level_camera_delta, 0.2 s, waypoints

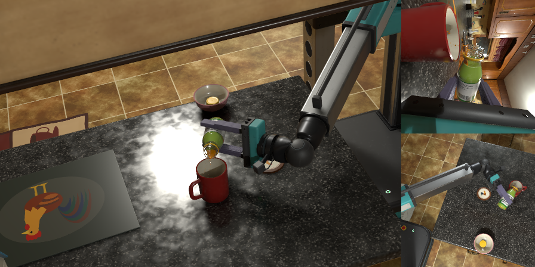R -111 1172 1375, -88 7 47, 2 -98 19, 55. Camera 1283, -7 65 76, 99 11 0

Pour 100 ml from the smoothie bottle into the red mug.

R500499499498500500495
